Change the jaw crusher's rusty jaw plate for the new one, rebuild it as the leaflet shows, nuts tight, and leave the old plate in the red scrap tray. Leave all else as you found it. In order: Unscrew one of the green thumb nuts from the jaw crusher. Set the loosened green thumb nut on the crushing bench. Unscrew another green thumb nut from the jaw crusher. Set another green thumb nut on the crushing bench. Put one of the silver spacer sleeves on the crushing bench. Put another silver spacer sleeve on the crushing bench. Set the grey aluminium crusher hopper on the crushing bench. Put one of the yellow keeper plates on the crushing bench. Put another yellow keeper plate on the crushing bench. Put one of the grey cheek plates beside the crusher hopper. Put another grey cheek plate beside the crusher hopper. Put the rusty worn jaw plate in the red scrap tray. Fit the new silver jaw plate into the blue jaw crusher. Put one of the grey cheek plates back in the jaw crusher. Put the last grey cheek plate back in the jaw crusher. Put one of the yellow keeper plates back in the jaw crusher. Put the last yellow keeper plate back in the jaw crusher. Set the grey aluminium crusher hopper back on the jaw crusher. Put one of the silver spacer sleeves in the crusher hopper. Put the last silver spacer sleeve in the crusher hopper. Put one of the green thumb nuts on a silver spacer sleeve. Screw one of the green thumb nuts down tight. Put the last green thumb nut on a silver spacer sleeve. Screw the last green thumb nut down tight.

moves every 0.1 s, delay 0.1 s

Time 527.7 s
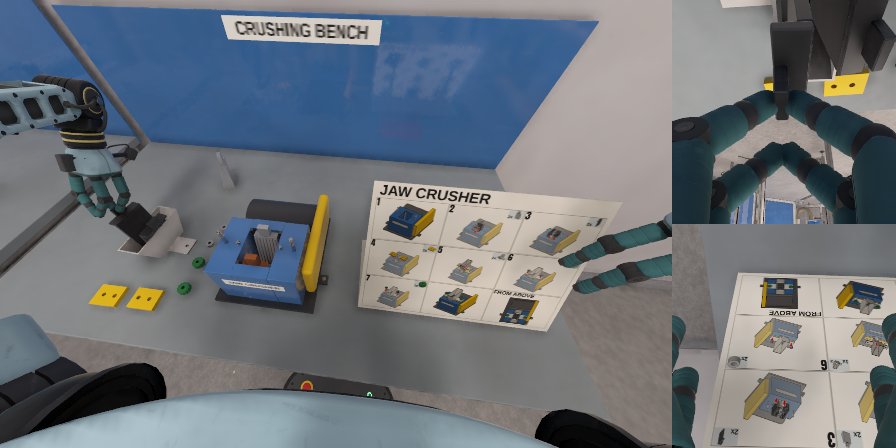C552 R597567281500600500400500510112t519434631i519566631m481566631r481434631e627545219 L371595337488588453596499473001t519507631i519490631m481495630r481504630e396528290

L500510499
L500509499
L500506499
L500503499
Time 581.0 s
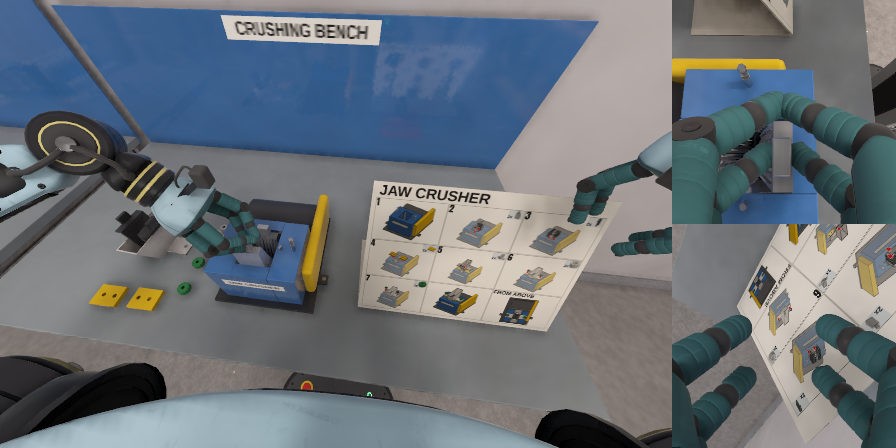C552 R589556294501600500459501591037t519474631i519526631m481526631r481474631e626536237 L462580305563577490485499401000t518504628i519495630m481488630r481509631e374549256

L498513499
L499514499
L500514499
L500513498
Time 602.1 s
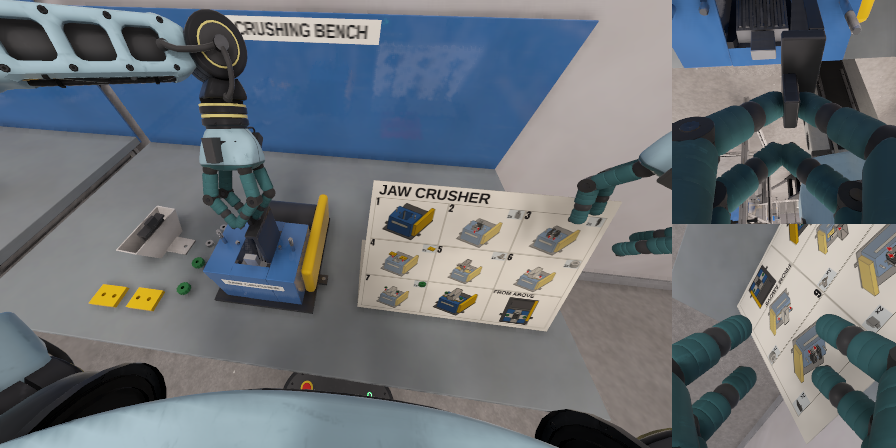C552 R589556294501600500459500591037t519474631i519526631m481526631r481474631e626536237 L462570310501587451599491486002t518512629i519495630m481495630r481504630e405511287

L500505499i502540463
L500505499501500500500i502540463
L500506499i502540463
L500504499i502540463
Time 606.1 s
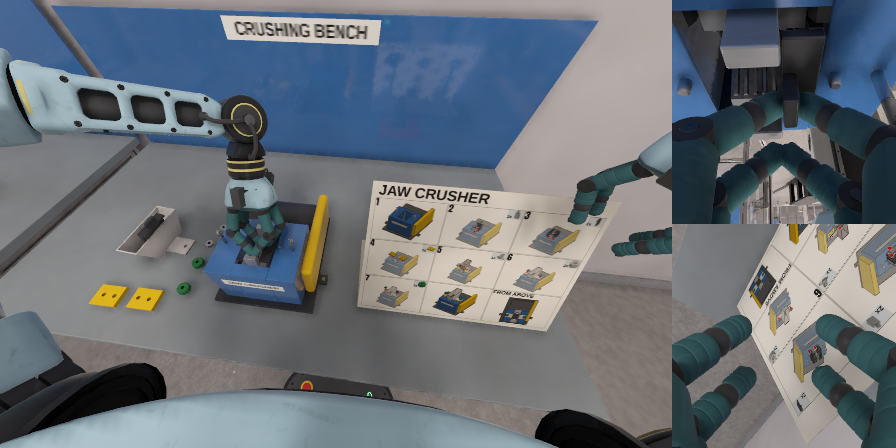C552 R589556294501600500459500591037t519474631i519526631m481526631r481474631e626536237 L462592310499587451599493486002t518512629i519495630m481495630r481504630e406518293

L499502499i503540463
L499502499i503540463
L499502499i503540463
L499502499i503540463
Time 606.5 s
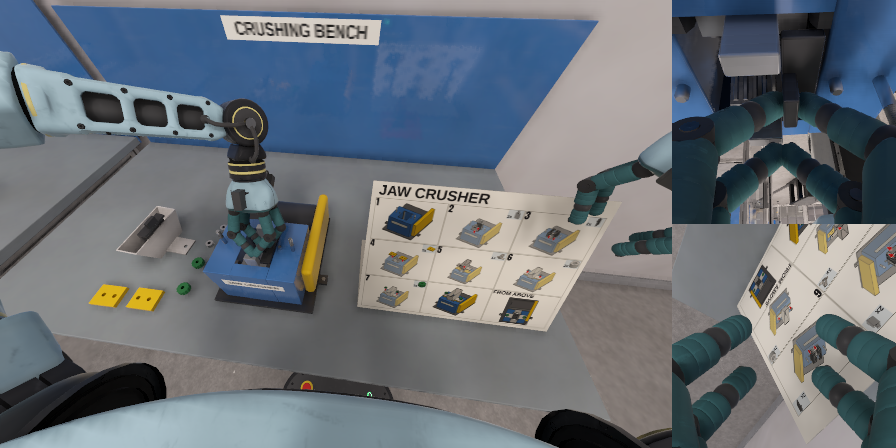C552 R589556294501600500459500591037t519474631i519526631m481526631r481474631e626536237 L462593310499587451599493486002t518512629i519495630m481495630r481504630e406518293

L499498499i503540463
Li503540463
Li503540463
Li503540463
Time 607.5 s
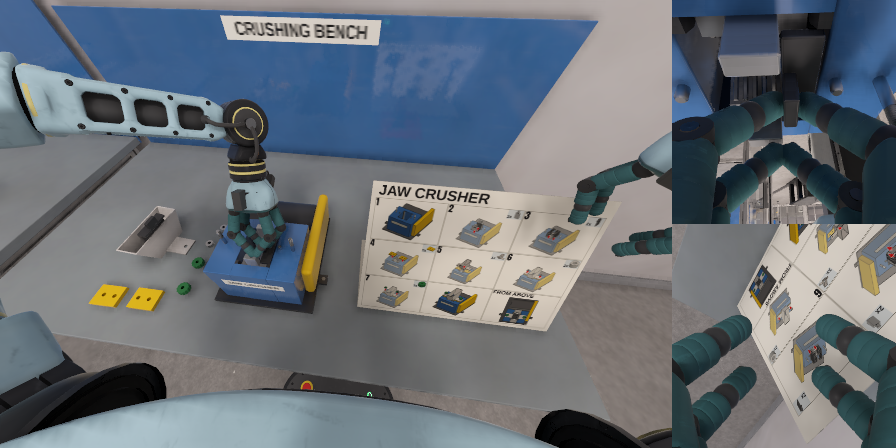C552 R589556294501600500459500591037t519474631i519526631m481526631r481474631e626536237 L462593310499587451599493486004t519514630i519494630m481494630r481505631e406518293

L499500499500500500500t500504500i500495500m500495500r500504499
L499500499t500506501i500491500m500490501r500509500
Lt500506501i500491500m500489501r500509500
Lt500502501i500493501m500488501r500508501
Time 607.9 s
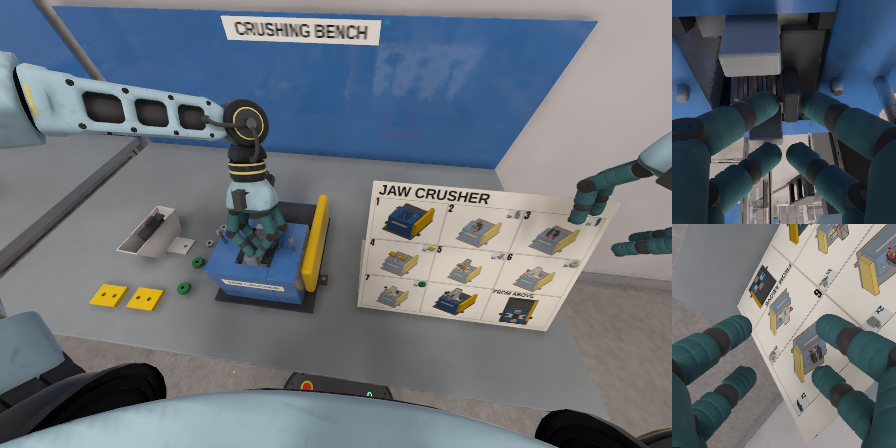C552 R589556294501600500459500591037t519474631i519526631m481526631r481474631e626536237 L462593310499587451599494486018t519520630i519486630m481488630r481513630e406518293

Lt500498501m500489502
Lt500497500m500491501
Lt500498500m500492501
Lm500493502r500501500
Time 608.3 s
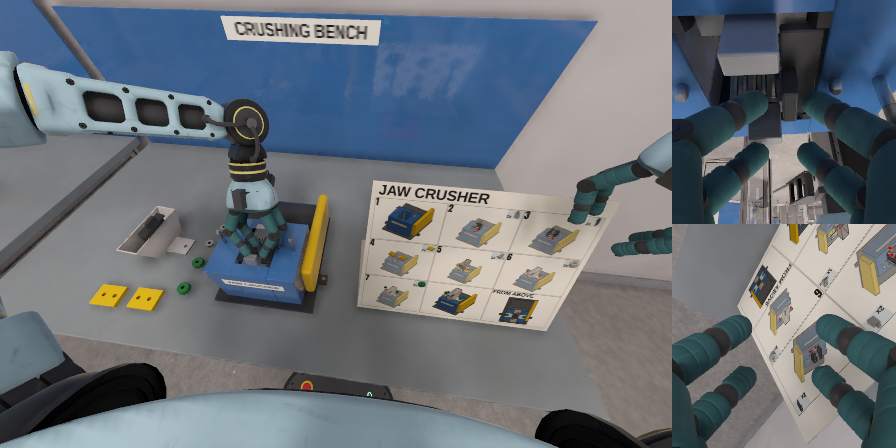C552 R589556294501600500459500591037t519474631i519526631m481526631r481474631e626536237 L463593310499587451599494486020t519518631i519483631m481481630r481517631e406518294

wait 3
Lm500496502
hold
Lm500497502
hold
Lm500497502
hold
Lm500497502
L499498499
L499492500
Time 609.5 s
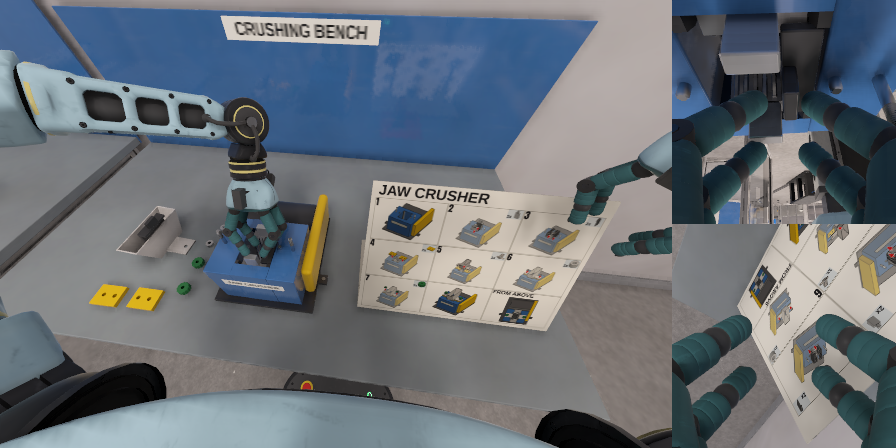C552 R589556294501600500459500591037t519474631i519526631m481526631r481474631e626536237 L462592311498587451599494486019t519518631i519483631m481481632r481518631e407518294

L499482501m500498501
L497470503m500501499
L489466506500500501500m500503498
L477470509499500502500
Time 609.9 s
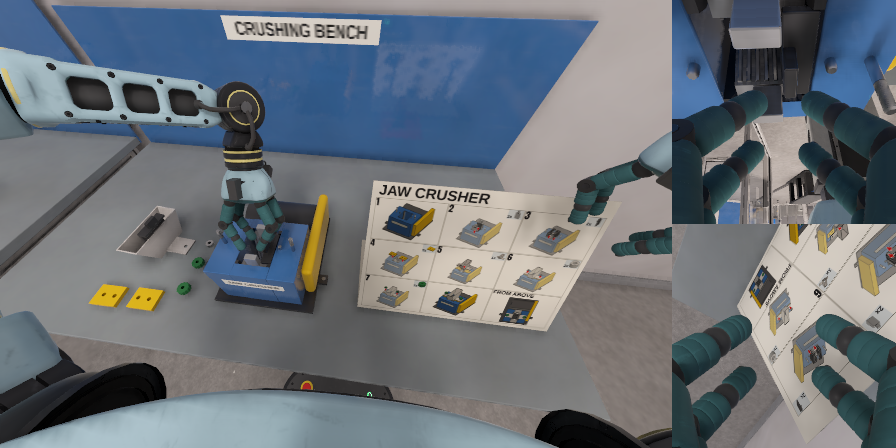C552 R589556294501600500459500591037t519474631i519526631m481526631r481474631e626536237 L461584312499588452599494486019t519518631i519483631m481480632r481518631e406515291

L465479510498500503500
L457487512498500504500
L452493513498500505500
L451496513498500505500
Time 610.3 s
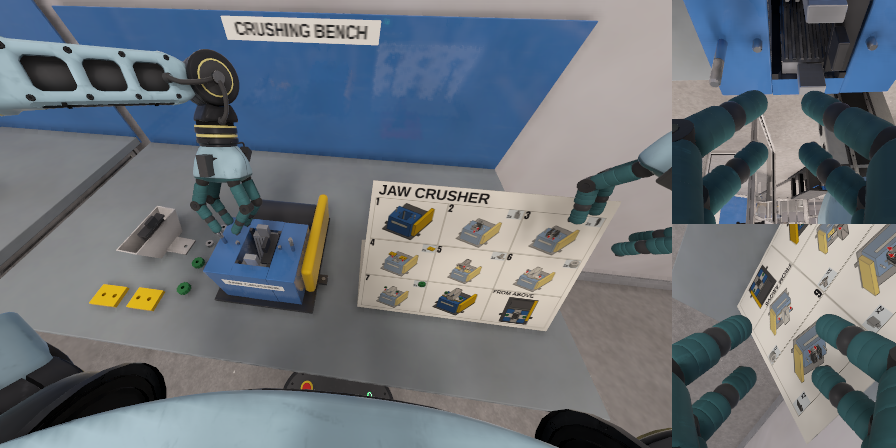C552 R589556294501600500459500591037t519474631i519526631m481526631r481474631e626536237 L449579316496587450599497486019t519518631i519483631m481482631r481518631e401515288

L450498513498500506500
L450499513498500506500e489509496
L450500513498500506500
L450502512498500505500e495503498
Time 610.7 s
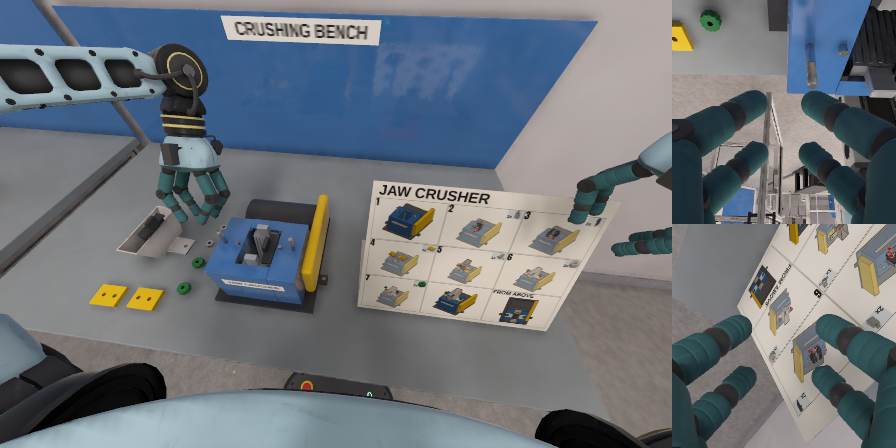C552 R589556294501600500459500591037t519474631i519526631m481526631r481474631e626536237 L433578321492585448599502487019t519518631i519483631m481482631r481518631e397518286

L451504513499501505500
L452507514500501505500
L453510514500501505500
L452512513500500505500
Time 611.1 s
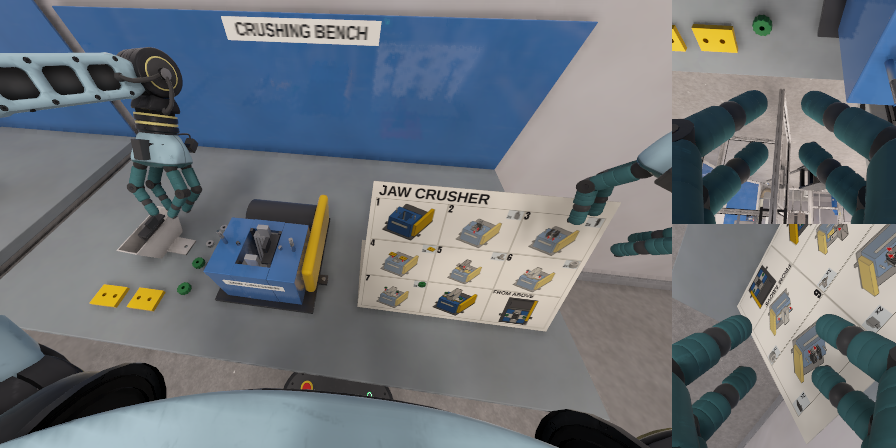C552 R589556294501600500459500591037t519474631i519526631m481526631r481474631e626536237 L417580326488584447599506487019t519518631i519483631m481482631r481518631e396519285

L451514513500500505500e504501504
L451515513501501505500
L453518513501501505500
L456522512501501505500
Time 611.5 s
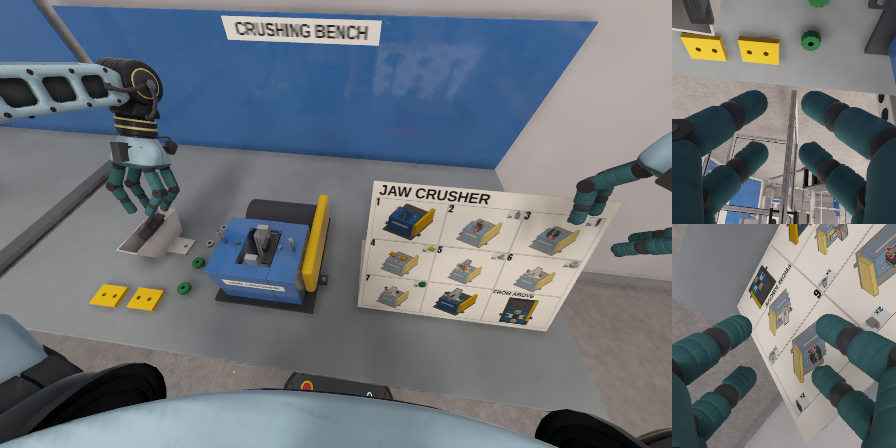C552 R589556294501600500459500591037t519474631i519526631m481526631r481474631e626536237 L401585331484583447599511487019t519518631i519483631m481482631r481518631e397520287

L461527510
L469529507
L478527504
L485521501
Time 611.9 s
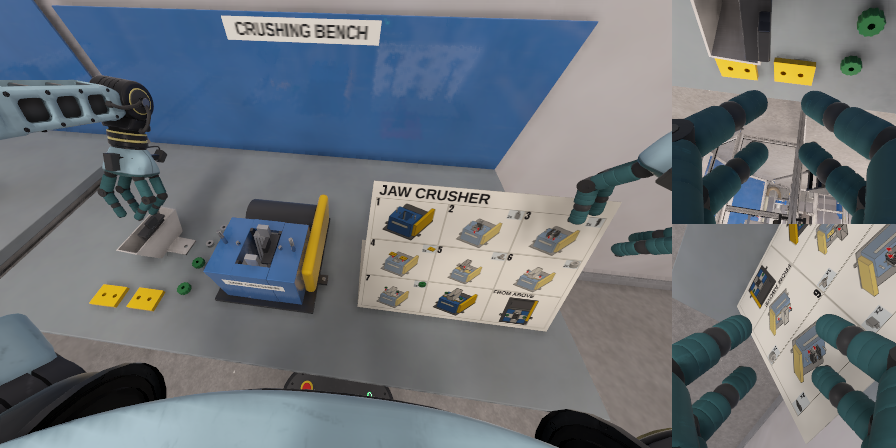C552 R589556294501600500459500591037t519474631i519526631m481526631r481474631e626536237 L390594334482583447598513487019t519518631i519483631m481482631r481518631e397525290

L491514500
L496507499
L499503499
hold
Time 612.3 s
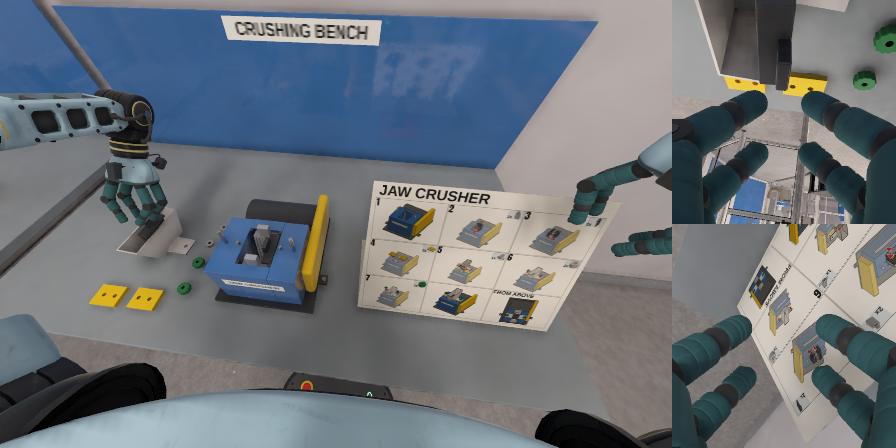C552 R589556294501600500459500591037t519474631i519526631m481526631r481474631e626536237 L388598334481583447598514487019t519518631i519483631m481482631r481518631e397527290

hold
hold
L499501499
L499502499501501500500
L498504499501503500500
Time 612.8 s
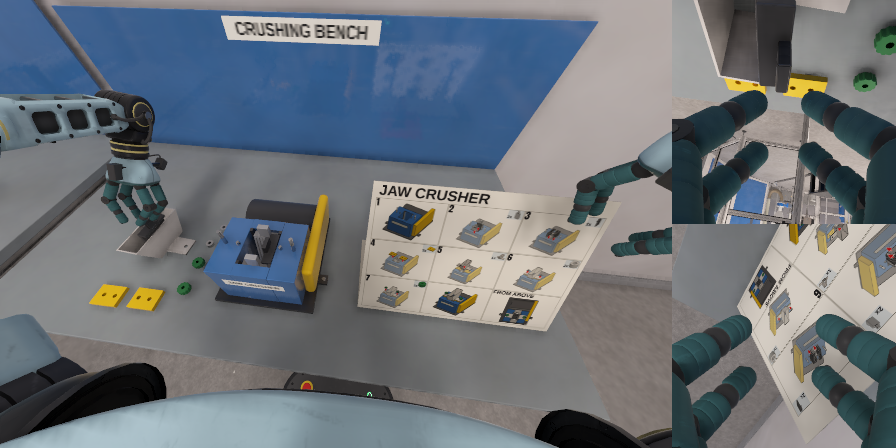C552 R589556294501600500459500591037t519474631i519526631m481526631r481474631e626536237 L387598334481583448598514487019t519518631i519483631m481482631r481518631e397527290

L498505499500504500500
L497506499500504500500
L497508499500504500500
L497509498500503500500
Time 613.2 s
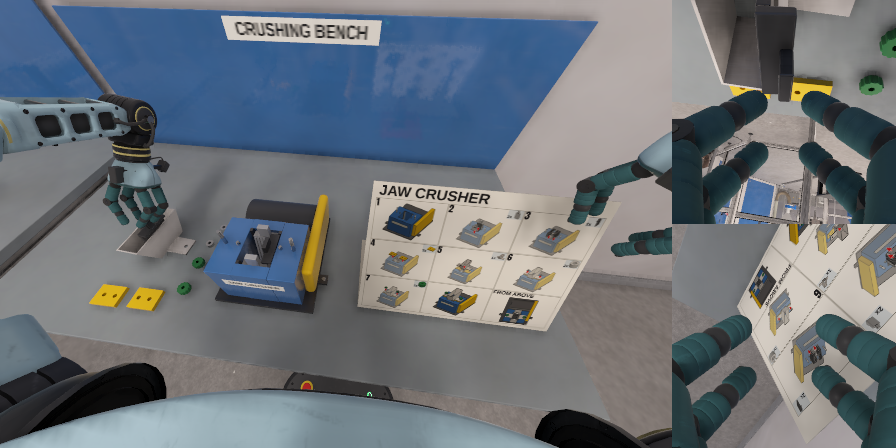C552 R589556294501600500459500591037t519474631i519526631m481526631r481474631e626536237 L387600334479583449597514482019t519518631i519483631m481482631r481518631e397527290

L498509498
L498508498
L499506498
L499504498
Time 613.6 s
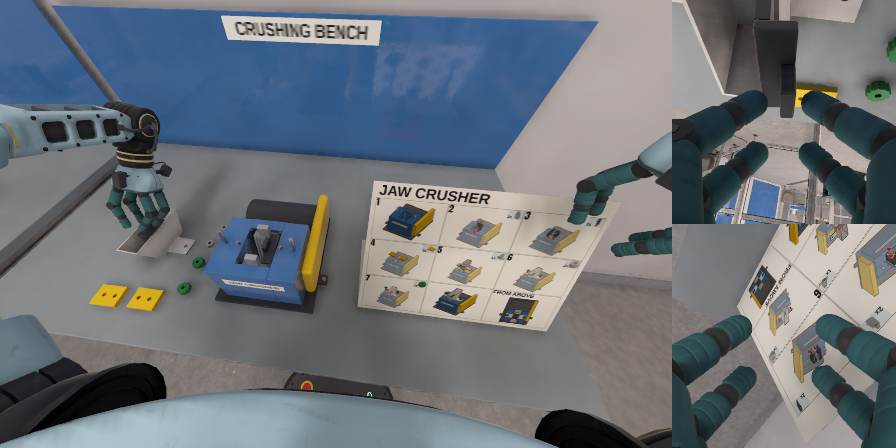C552 R589556294501600500459500591037t519474631i519526631m481526631r481474631e626536237 L386603334478583449597514481019t519518631i519483631m481482631r481518631e397529291

L500503499
L500502499
hold
hold
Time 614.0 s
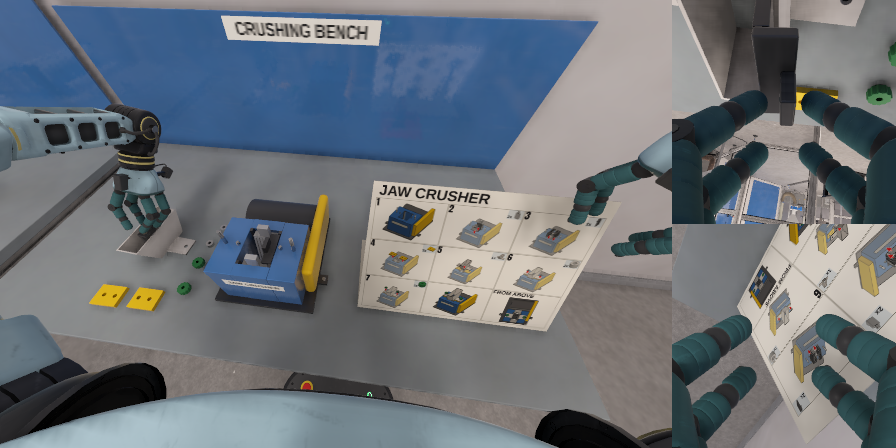C552 R589556294501600500459500591037t519474631i519526631m481526631r481474631e626536237 L386604334478583449597514481019t519518631i519483631m481482631r481518631e397529291

hold
L501499500
L502499501
L502499501
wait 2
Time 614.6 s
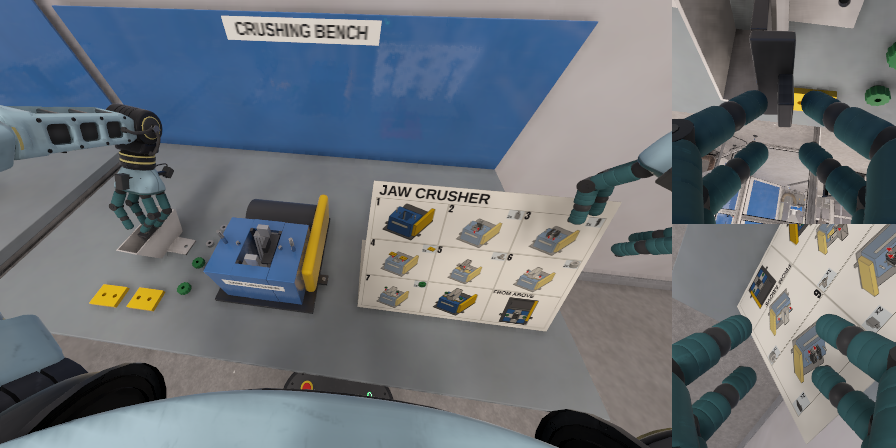C552 R589556294501600500459500591037t519474631i519526631m481526631r481474631e626536237 L386604334478583449597514481019t519518631i519483631m481482631r481518631e397529291

hold
L500499499t500495500i500505500m500505500r500495500
hold
Lt500495500i500505500r500495500
Lt500495500i500505500m500505500r500495500
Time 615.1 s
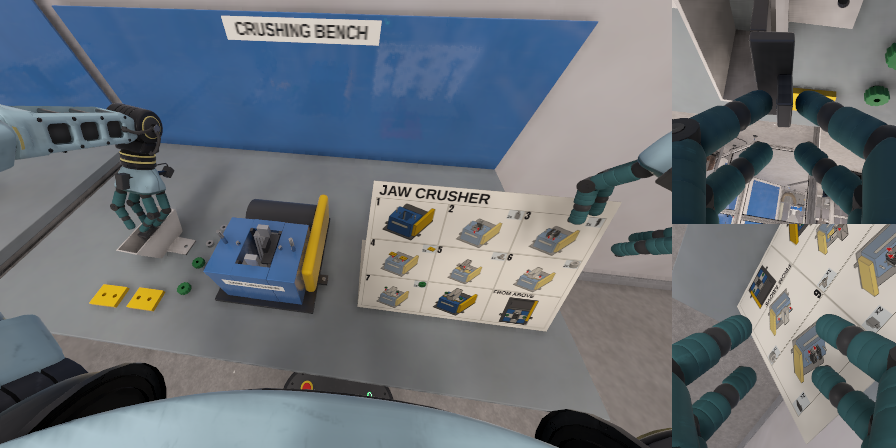C552 R589556294501600500459500591037t519474631i519526631m481526631r481474631e626536237 L386604334478583449597514481011t519513631i519487631m481486631r481514631e397529292

Lt500495500i500505500m500505500r500495500
Lt500495500i500505500r500495500
Lt500501500i500500499m500505500r500495500
Li500500499m500505500r500495500
